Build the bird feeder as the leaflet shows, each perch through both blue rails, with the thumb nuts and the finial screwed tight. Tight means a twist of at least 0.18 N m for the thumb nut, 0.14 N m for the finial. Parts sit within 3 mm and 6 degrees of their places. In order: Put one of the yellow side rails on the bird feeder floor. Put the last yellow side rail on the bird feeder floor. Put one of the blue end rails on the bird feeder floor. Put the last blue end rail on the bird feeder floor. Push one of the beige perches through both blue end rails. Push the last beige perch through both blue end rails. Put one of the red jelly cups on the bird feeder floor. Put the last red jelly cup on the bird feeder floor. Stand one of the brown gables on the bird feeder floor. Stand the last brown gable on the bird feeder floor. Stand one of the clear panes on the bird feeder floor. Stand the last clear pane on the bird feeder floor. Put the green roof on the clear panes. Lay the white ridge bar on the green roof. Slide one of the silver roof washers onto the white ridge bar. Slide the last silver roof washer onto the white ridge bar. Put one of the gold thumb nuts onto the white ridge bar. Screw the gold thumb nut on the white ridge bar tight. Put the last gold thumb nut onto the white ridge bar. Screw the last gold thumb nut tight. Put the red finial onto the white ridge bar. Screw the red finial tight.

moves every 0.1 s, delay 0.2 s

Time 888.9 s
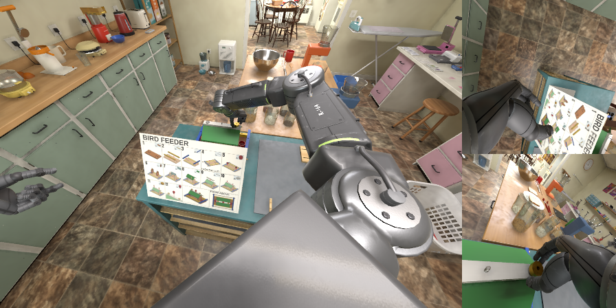C552 R506628396500600500571500571035t513516605i520563605m505564605r492535549l482535545e547552340 L394581292560540569532409525025t513487605i513434606m506463562r492466556l482467550e380536192 E465552

Rl500500502
R500499499500494500500r500500502l500500502
R500499499500484500500
R501499499500470500500
R502499499500457500500e533493495
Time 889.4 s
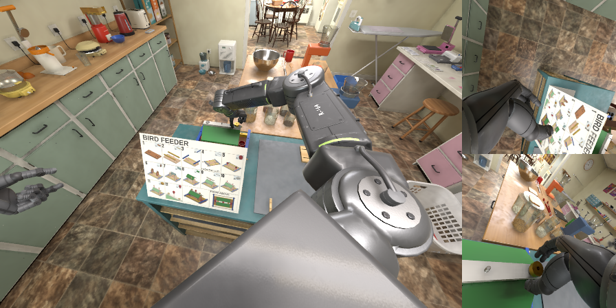C552 R506628396500600500570500572042t513512605i520567605m505567605r492534554l482533549e548552340 L394581292560540569532409525025t513487605i513434606m506463562r492466556l482467550e380536192 E465552

R502499498500448500500
R501499498500444501500
R500500497499443501500
R500499497500443501500
R500498498500445501500
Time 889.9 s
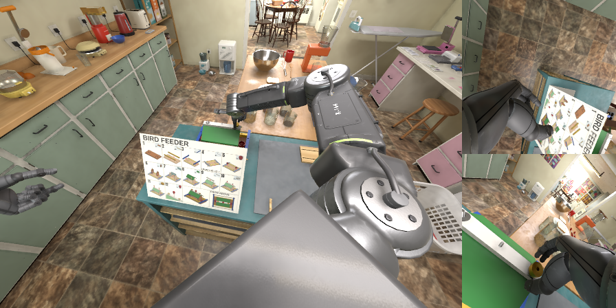C552 R506628396501600500514500599042t513512605i520567605m505567605r492534555l482533550e562550337 L394582292560540569532409525025t513487605i513434606m506463562r492466556l482467550e380536192 E465552

R501498499500450501500
R501498500500454501500
R501498500501456501500e504515498 Le500499502
R500498500501456502500
R500498499500454502500
